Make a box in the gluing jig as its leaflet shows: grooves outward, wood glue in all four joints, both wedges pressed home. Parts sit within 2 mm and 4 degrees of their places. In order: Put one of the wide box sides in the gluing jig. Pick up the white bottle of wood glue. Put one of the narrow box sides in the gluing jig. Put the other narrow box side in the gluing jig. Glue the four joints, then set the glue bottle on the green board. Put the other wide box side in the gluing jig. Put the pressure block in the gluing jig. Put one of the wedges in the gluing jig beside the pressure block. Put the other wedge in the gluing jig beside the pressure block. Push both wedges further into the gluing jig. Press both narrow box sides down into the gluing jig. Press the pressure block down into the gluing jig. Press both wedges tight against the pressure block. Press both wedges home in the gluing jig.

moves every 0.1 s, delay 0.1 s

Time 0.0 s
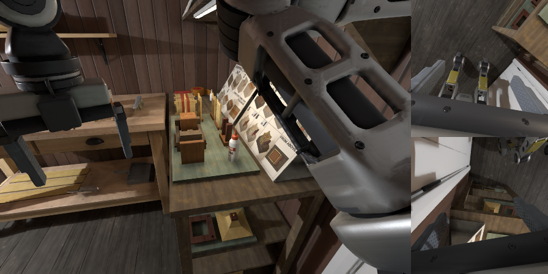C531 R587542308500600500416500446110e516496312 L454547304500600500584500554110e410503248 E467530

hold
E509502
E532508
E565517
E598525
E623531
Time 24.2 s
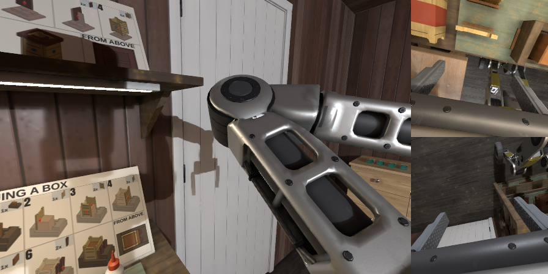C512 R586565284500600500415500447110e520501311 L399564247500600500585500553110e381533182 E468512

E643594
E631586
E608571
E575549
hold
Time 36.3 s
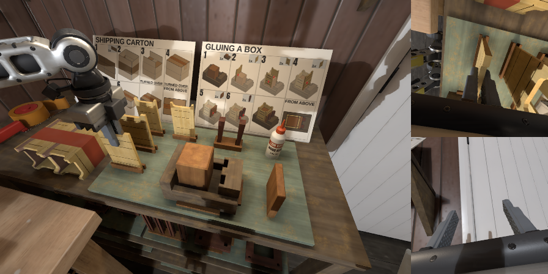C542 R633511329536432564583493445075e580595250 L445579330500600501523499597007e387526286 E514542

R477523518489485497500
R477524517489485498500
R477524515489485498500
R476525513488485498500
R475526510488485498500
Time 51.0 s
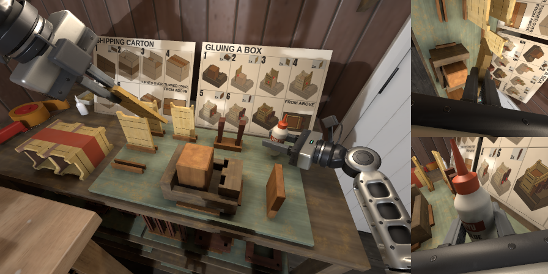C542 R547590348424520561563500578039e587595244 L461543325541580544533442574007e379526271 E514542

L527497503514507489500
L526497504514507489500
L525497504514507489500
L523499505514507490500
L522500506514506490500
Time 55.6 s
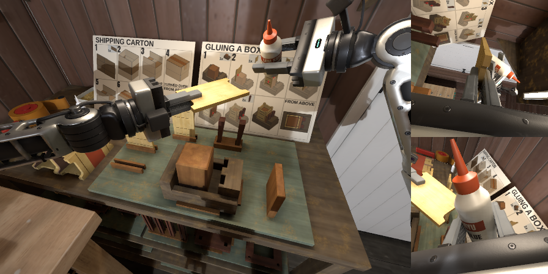C542 R529533351422527556530437572039e592568272 L498548334585500552500400500007e384548278 E514542

R490492506513495488500
R489493508513494489500
R490492511513494489500
R490492512513494489500
R490493513513494489500
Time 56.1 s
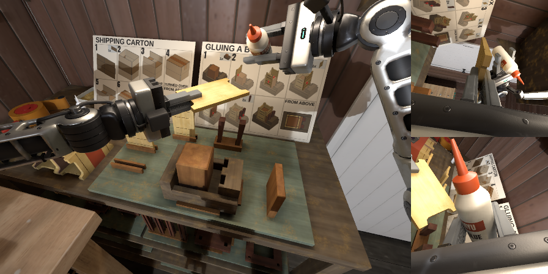C542 R523529355422530555507417555039e589562277 L498548334585500552500400500007e384548278 E514542

R489494515513494489500
R489493516513494489500
R489493516513494489500
R489494517513494489500
R488494517513494490500
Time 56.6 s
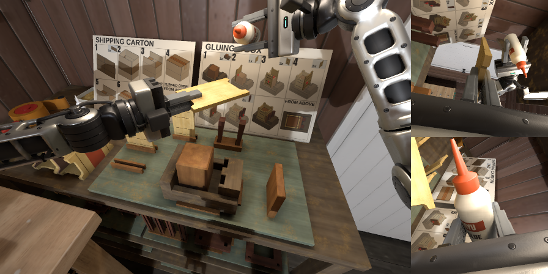C542 R517525364422533554483407533039e583553283 L498548334585500552500400500007e384548278 E514542

R488494516514494490500
R488495515514494489500
R488496513513494489500
R487496511513493490500
R487497507514493490500
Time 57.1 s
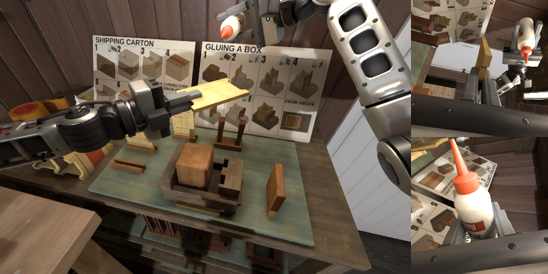C542 R510523372423535553462408505039e575545288 L498548334585500552500400500007e384548278 E514542

R486499504514494490500
R485499501514494490500
R485499498514493490500
R484500495514493490500
R483502494514494490500
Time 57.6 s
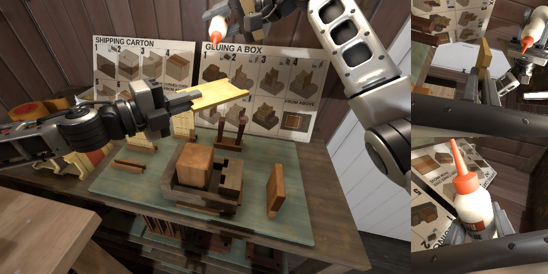C542 R502522374422536552446419476039e570541290 L498548334585500552500400500007e384548278 E514542

R481503492513494491500
R480503490513493491500
R479503488514493490500
R478504487514493490500
R477505485514493490500
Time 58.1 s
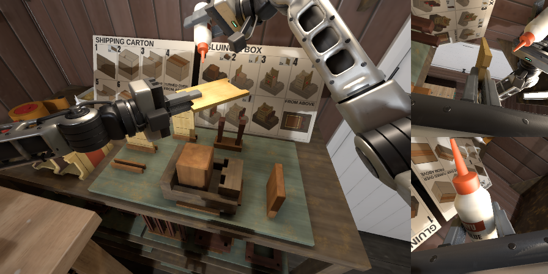C542 R492524369423536552438440450039e567543290 L498548334585500552500400500007e384548278 E514542

R477506484514493491500
R477506483514493491500
R478507482513494491500e500502500
R482505484510495492500
R487503488508496494500
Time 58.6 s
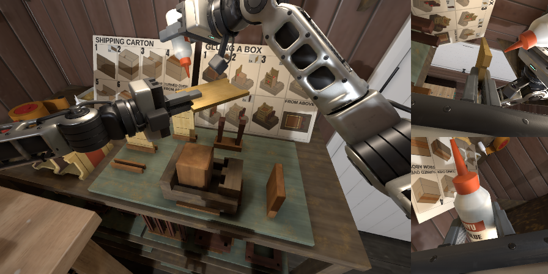C542 R479527360423537552437467429039e566546290 L498548334585500552500400500007e384548278 E514542

R493501493
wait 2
R500500500
hold
R499502499
R499505498
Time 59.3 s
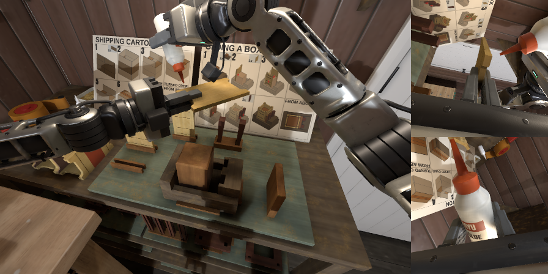C542 R476528357423537551438476425039e566546290 L498548334585500552500400500007e384548278 E514542

R499506498
R499506499500500499500
hold
hold
hold
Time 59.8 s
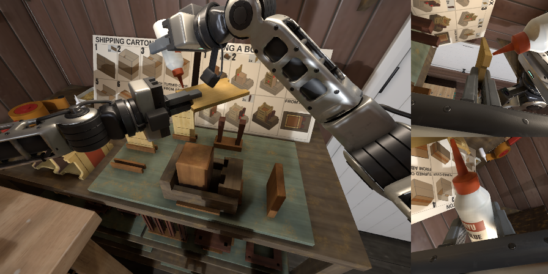C542 R475530356423538551438476425039e566547289 L498548334585500552500400500007e384548278 E514542

R502500501500500500496
R504500502
R506500503
R505500503
R505500503
R505499503
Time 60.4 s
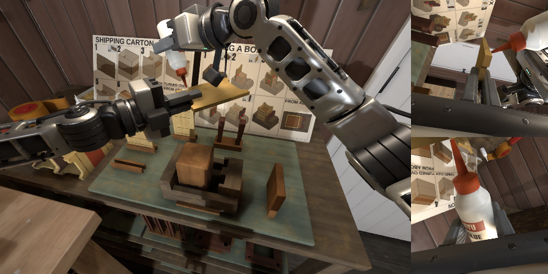C542 R477531358423538551438476425039e567547289 L498548334585500552500400500007e384548278 E514542

hold
hold
hold
hold
R500500500500500500508
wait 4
R504500502500500500506
R507501504
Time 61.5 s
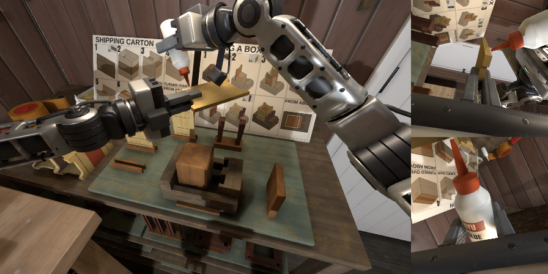C542 R478531358423538551438476425039e567547289 L498548334585500552500400500007e384548278 E514542

R508501504
R506500503
R506500503
R506500504
R506500503
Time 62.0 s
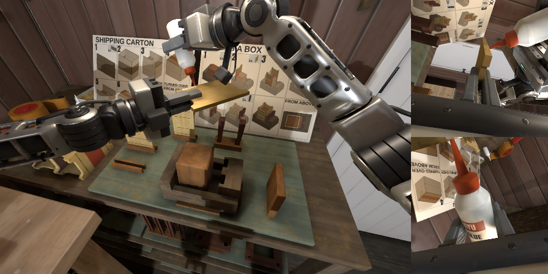C542 R482531360423538551438476425039e569547289 L498548334585500552500400500007e384548278 E514542

R505499503
R505499503
R505499503
R505500503
R505500502
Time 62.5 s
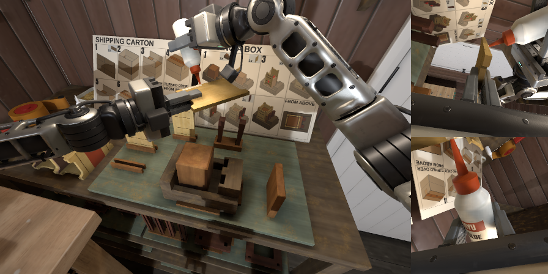C542 R485531362423538551438476425039e570547289 L498548334585500552500400500007e384548278 E514542

R505500502
R505499503
R505499503
R505500503
R505500503
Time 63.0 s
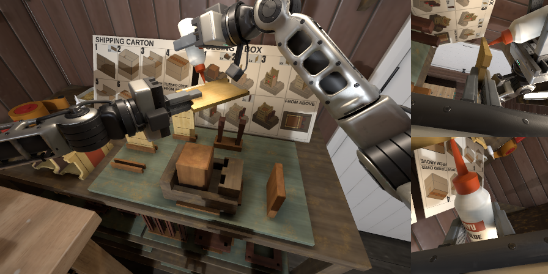C542 R488531364423538551438476425039e571547289 L498548334585500552500400500007e384548278 E514542

R506500503
R506499503
R505499503
R505499503
R505500503
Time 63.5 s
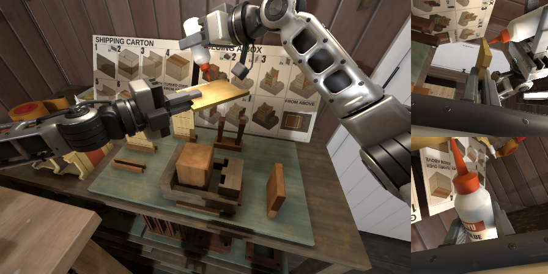C542 R490531365423538551438476425039e571547289 L498548334585500552500400500007e384548278 E514542

R505500503
R505500503
R505500503
R505500503
R506499503
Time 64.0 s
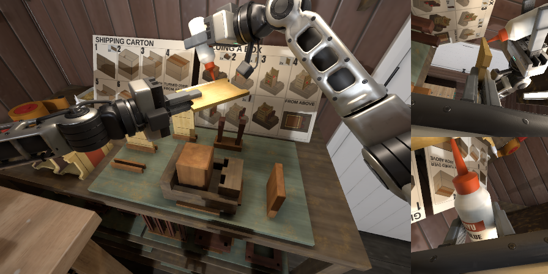C542 R493531367423538551438476425039e572547288 L498548334585500552500400500007e384548278 E514542

R506499503
R505500503
R505500503
R505500503
R505500503
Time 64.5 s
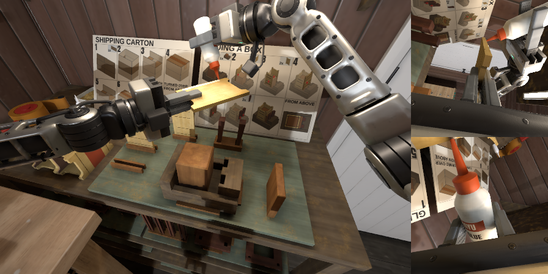C542 R496531369423538551438476425039e573546288 L498548334585500552500400500007e384548278 E514542

hold
R501499500
hold
hold
R500500500500500500508
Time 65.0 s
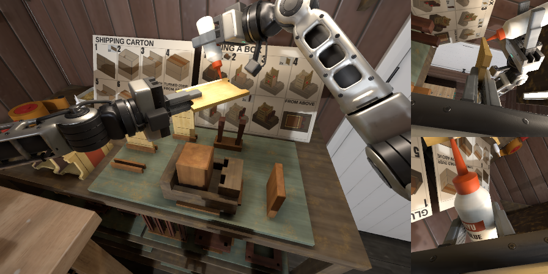C542 R497531370423538551438476425039e573546288 L498548334585500552500400500007e384548278 E514542

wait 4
R501498496
R502496490
R505496484
R507497480
R510498479
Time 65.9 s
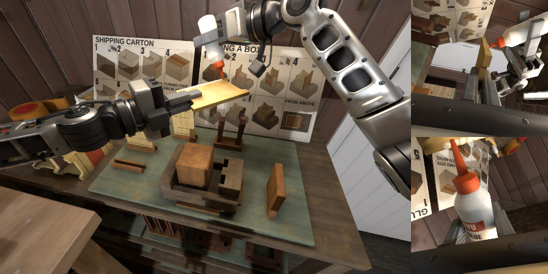C542 R499530365423538552438476425039e576547287 L498548334586500552500400500007e384548278 E514542

R512499479
R513500481
R514501483
R513502487
R510503492
